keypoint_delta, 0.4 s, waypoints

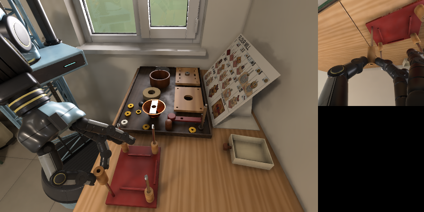R -158 338 169, 49 82 -29, 51 0 86, 17, tips 0 -20 176, 30 98 176, 0 20 178, -30 98 176. Camera 1364, -2 66 75, 100 3 0

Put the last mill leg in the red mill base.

R500511501506501512492501487t500511496i500500500m500482493
